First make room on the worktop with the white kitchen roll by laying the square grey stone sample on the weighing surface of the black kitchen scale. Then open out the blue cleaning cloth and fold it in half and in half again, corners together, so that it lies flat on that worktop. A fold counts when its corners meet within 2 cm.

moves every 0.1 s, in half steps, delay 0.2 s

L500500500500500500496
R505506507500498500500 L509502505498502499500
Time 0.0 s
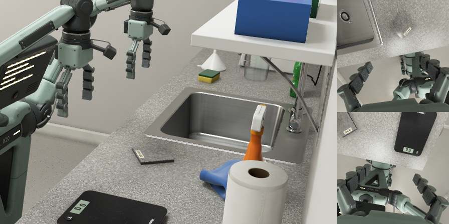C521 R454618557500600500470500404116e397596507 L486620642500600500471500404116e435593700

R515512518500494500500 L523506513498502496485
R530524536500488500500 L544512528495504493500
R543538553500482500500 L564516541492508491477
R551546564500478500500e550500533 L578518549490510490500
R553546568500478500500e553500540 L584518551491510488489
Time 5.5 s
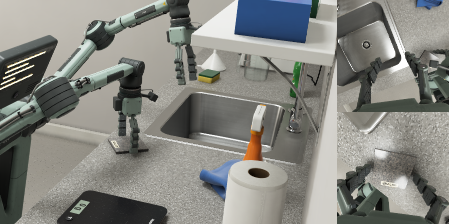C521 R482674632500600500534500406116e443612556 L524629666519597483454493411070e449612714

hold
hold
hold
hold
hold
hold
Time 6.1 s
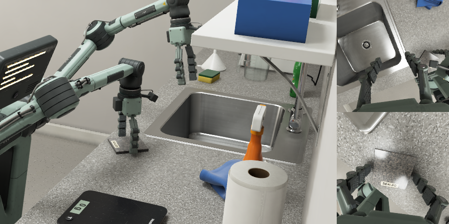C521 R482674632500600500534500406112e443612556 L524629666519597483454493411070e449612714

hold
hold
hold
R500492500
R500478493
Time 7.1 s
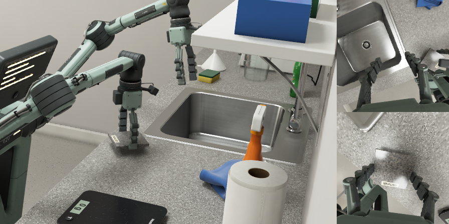C521 R482666627500600500534500406099e440609552 L524629666519597482454493411070e449612714

R501490394499520502500e472496421 L501502498500500500497
R501496394499522502500e469500422 L505506487500502500500
R501498394497522501500e467502425 L511512469499504497492
R503498395498522499500e465504429 L520524445500506496500
R503500395500524500500e463506432 L527534425500508493486
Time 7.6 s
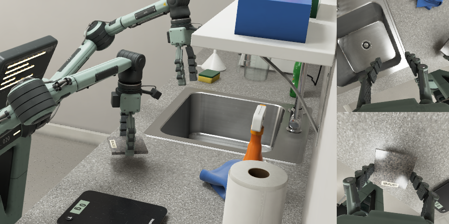C521 R483660600500600501520501402099e433607531 L525629665519596482453493412070e449612714

R501498394499524502500e463508437 L532540412498510492500
R501498394499522502500e462510441 L534542409498512492495
R501498394497522501500e460512445 L533542406498512492500e540508463
R504498394498524499500e460514449 L533540406495510493493e545518461
R503498395498524499500e461514452 L534540409495510493500e540514458
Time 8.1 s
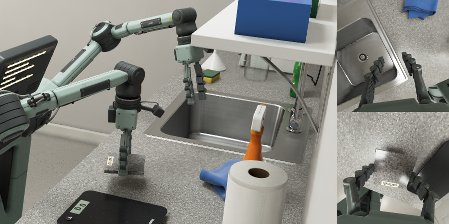C521 R484660571500600501498501400099e423609512 L533638645523595480446496416051e456610706

R500498396499522502500e464516458 L534540409496512491493e540514454
R502500397499520502500e466516462 L535540407497512489500e538514450
R502506404500518500500e470518464 L533542411498510492496e535512447
R502516420498512499500e476520470 L529534422497508494500
R499526437498508499500e483520474 L523526440497508494500
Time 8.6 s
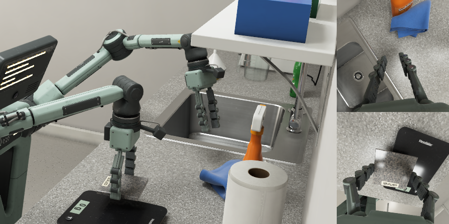C521 R485661542500600501477501403099e413614498 L542650620528593476437498422038e468614693

R500530461e489518482 L513514466e515514481
R500528479e495512488 L505504487e511512497
R501520491 Le503508502
R501512498
L500500500
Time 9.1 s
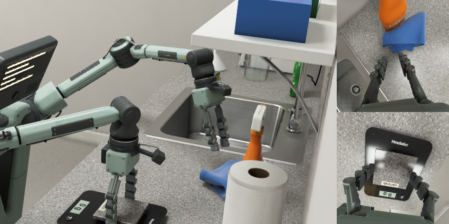C521 R485668526500600500470500405099e408619491 L548656606530592473433500426035e474617685

hold
hold
hold
R500500500500500500517
hold
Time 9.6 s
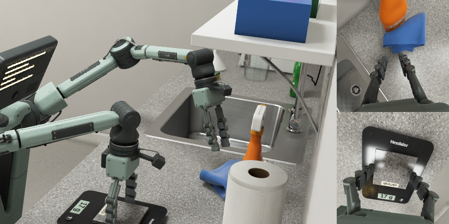C521 R485669526500600500470500404099e408620491 L548656606530592473433500426035e474618685

hold
hold
hold
hold
hold
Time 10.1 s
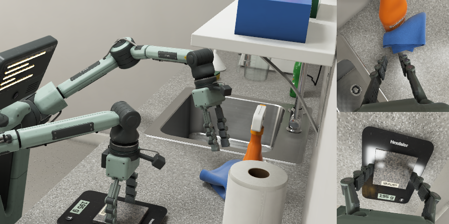C521 R485669526500600500470500404107e408620491 L548656606530592473433500426035e474618685

hold
hold
hold
R500484500 L502516492
R499466502500498500490 L505534484e513518498
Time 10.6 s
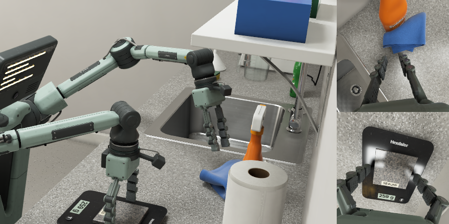C521 R485669526500600500470500404116e408620491 L548656606530592473433500426035e474618685

R498448508499496497500 L507550476e522532494
R498438515498492492464 L507556476e522536494
R497438529497486485500 L506546482e515528497
R493446540496480479460 L506530490
R493452544495476476460 L505518496
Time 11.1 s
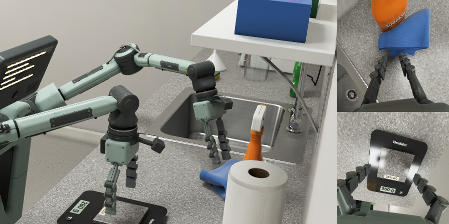C521 R485659528503600500474501404115e407616493 L549666602530592473433500426035e478623683

R496456544495476476460 L502512497
R496466535497480482460 L501506498
R497476526498486487473 L500504500
hold
R500498504
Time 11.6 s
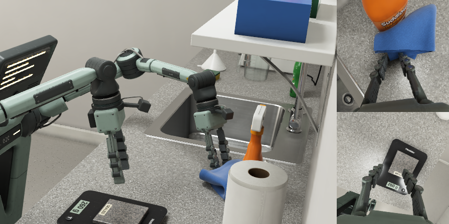C521 R483646539525597498495500400045e402612493 L550670600530591473433500426035e479625683

hold
L502502501500500500465
hold
hold
hold
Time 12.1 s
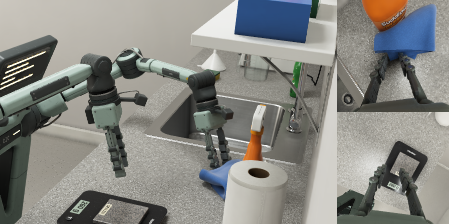C521 R483645541526597499496500400040e402612493 L550670600530591472433499426035e479625683

L500502500
hold
hold
hold
hold
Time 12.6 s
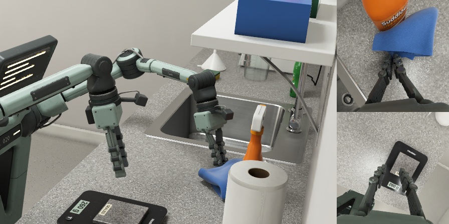C521 R483645541526597499496500400040e402612493 L550671600530591473433499426004e479626683

hold
L494492503
L488480509
R500498500 L479466516
L472454521498500499500
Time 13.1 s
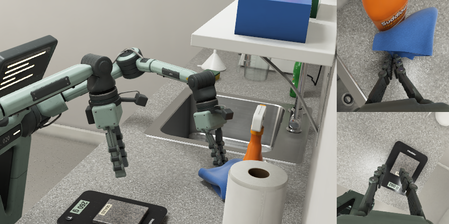C521 R483645541526597499496500400040e402612493 L550670600530591473433500426003e479625683

L464440526498502496500e478486538
L462430526494502494500
L462420529492502491500
L460412530488502489500
L458410529486504488500e465490549
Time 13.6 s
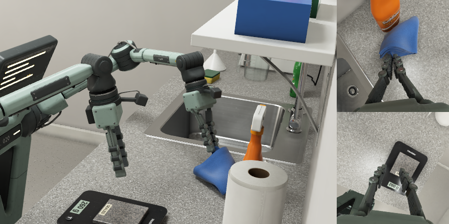C521 R483645541526597499496500400040e402612493 L541656606533590470433500426003e473621692

Re495494501 L460410530488504489500e468494544
R501500503499498497500 L462412529488504489500e470494540
R501500510501494494500 L462408526486504488500e469494538
R504500521504488486500 L465406524483504486500e469496533
R508498530505484480500 L469406521482504483500e470498531
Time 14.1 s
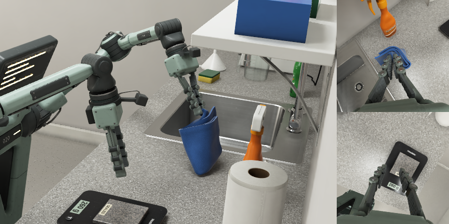C521 R483645541526596499497500400040e401611494 L530632614542581459431500428003e463618705

R507498536505480475500 L471404522482504483500e474500529
R508498539506478473497 L472404521480506482500e477500524
R508498542506478473500 L477410517482506483500e482500520
R508500542506478473500 L483422509484506484500
R508500542506476473500 L499448490488506489500
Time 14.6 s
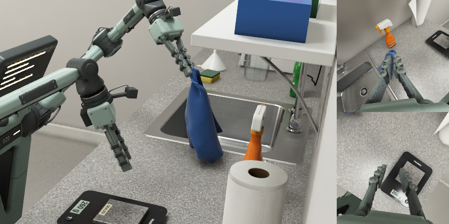C521 R485644549544590509513503401040e397614490 L521605620552565445428500431003e455617713

R508498539506476473500 L513474473491508492500
R509498540506476473500 L525494461493508496500
R509498540508478474500 L527498460493508496500
R507498536507480476500 L527500458496508495500
R504498530505484480500 L526500459496506495500
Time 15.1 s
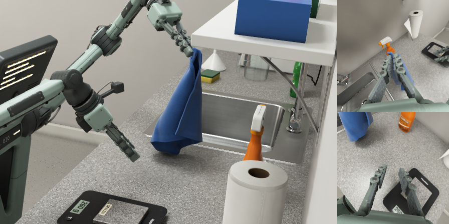C521 R487644561561575525535502406037e395621484 L522593617554554436424500435003e456616712

R501498519503490488500 L521502468497504498500e524508479
R500500507 L514500480497504498500e522514485
R501500503501498498500e496498500 L508500491e511510493
hold
hold
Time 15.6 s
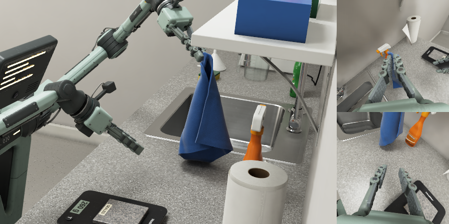C521 R488644567568565535546500411037e394625482 L528593607552550431420500440003e461616706

hold
hold
hold
hold
hold
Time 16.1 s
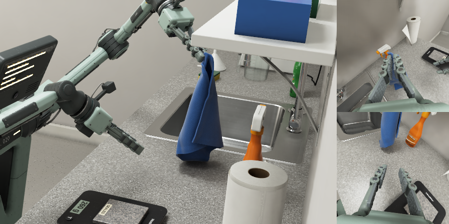C521 R488644567568564536547500412037e393624482 L529593607552550431420500440003e462617705

hold
hold
hold
hold
hold
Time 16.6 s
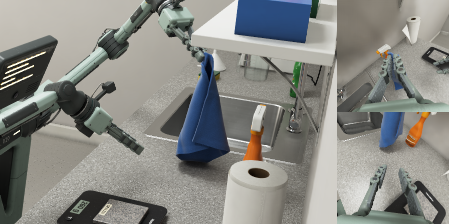C521 R488644567568564536547500412037e393624482 L529593607552550431420500440003e462617706

hold
hold
hold
hold
hold
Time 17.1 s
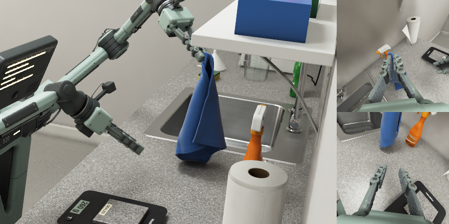C521 R488644567568564536547500412037e393624482 L529593607552550431420500440003e462617706

hold
hold
hold
hold
hold
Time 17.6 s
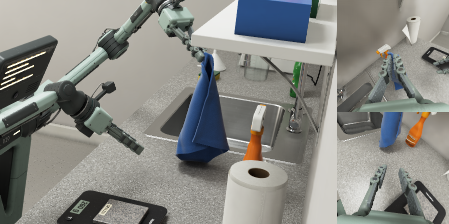C521 R488644567568564536547500412037e393624482 L529593607552550431420500440003e462617706

hold
hold
hold
hold
hold
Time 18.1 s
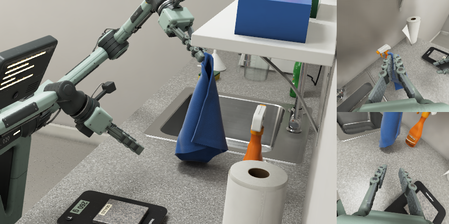C521 R488644567568564536547500412037e393624482 L529593607552550431420500440003e462617706

hold
hold
hold
hold
hold
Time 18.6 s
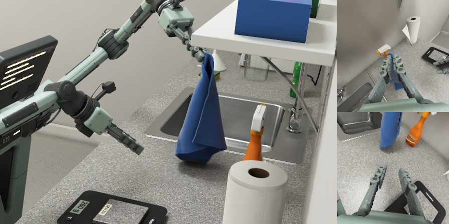C521 R488644567568564536547500412037e393624482 L529593607552550431420500440003e462617706

hold
hold
hold
hold
hold
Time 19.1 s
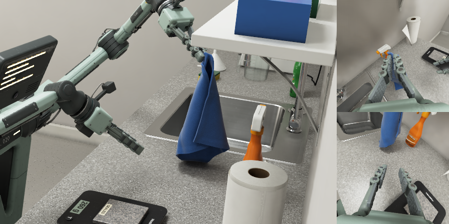C521 R488644567568564536547500412037e393624482 L529593607552550431420500440003e462617706

hold
hold
hold
hold
hold
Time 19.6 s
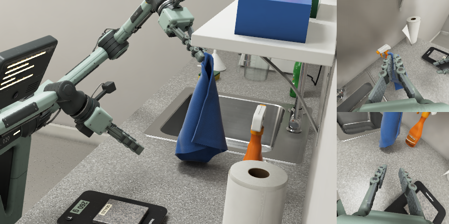C521 R488644567568564536547500412037e393624482 L529593607552550431420500440003e462617706

R515502506500502500500
R530502515500504500500
R552502526500506500500
R569500533500508500500
R577502538500508500500e564468549
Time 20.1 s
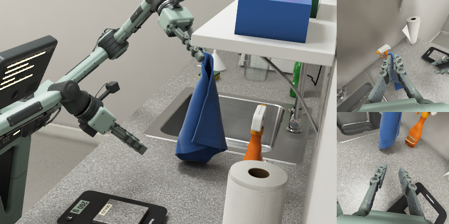C521 R491644569568564535545500411037e396623484 L529593607552550431420500440003e462617706

R579502539500510500500
R576500537501510498500
R571500534501508498500
R561500526
R551500520501504498500
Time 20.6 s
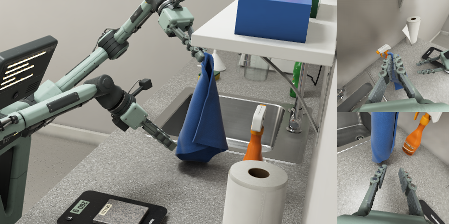C521 R511644579570565529538500408037e413616497 L529593607552550431420500440003e462617705

R543498513
R539498513
R539500513
R537500512e523498525
R527500509
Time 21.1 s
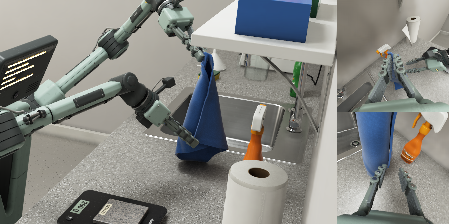C521 R525644585571565527535501407037e424615506 L529593607552550431420500440003e462617705

R518498506
hold
hold
hold
R500500500
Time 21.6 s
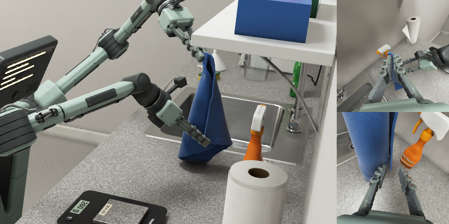C521 R532644587572564527535500407037e428615511 L529593607552550431420500440003e462617706

hold
hold
hold
R503502499
R507504500
